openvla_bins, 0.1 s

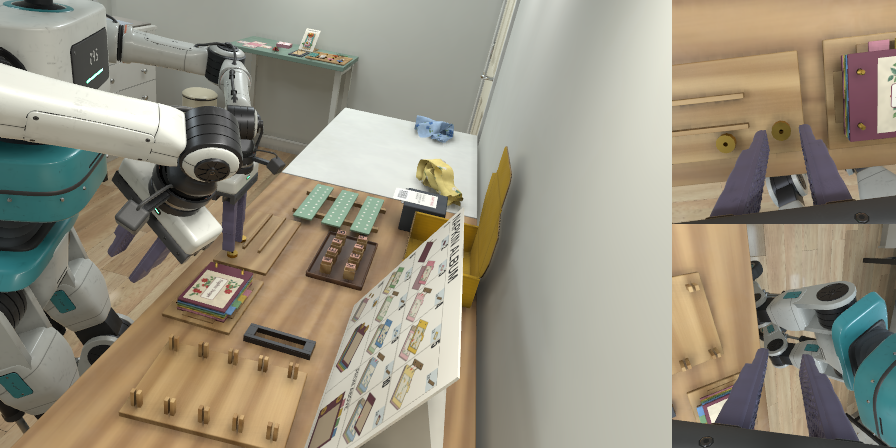R -278 48 688, -58 50 64, -64 -77 2, 34. L -219 34 1080, -15 87 47, -21 43 -88, 33. Base. Camera 620, 14 -87 -47

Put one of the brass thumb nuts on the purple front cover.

128 128 128 128 128 128 68 128 130 130 128 128 128 66 128 128 128
